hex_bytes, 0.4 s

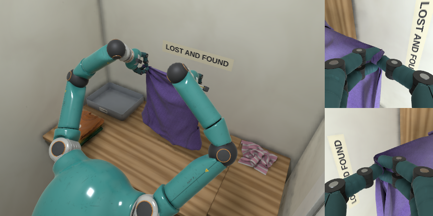R 171 585 867, 45 65 62, -37 76 -53, 0, tips 0 -3 141, 12 7 144, -12 7 145. L -55 584 1031, 44 64 63, 37 -77 52, 0, tips 0 5 142, 12 -6 144, -12 -8 146. Base. Camera 1885, 2 63 78, 100 -4 0

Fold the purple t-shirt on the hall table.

800800800800800800FFF800800800800800800800800800800800800800800800FFB800800800800800800800800800800800800
